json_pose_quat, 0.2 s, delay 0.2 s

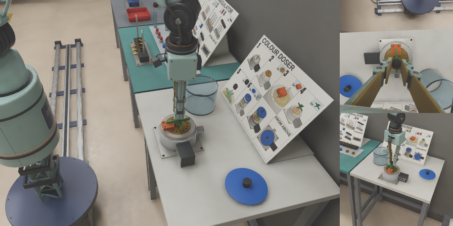R 630 -302 149, 0 0 -100, 17 99 0, 27. Base. Camera 426 -978 786, 18 71 -68, 97 -24 1
{"arm": {"position": [0.630, -0.302, 0.149], "rotation": [0.000, 0.085, 0.996, 0.000], "gripper": 0.027}, "base": [0.000, 0.000, 0.000]}

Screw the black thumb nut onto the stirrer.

{"arm": {"position": [0.629, -0.301, 0.147], "rotation": [0.000, 0.147, 0.989, 0.000], "gripper": 0.001}}
